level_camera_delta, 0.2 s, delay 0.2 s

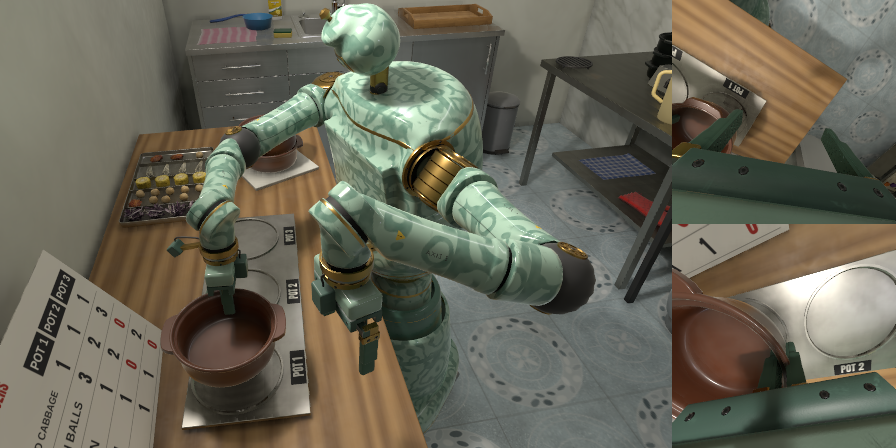R -218 683 651, 0 100 -7, -10 7 99, 8. L 9 540 454, 0 100 0, 45 0 -89, 110. Base. Camera 794, -1 60 80, 100 1 0

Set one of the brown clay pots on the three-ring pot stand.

R509524499499503500492 L501501500 B500500500
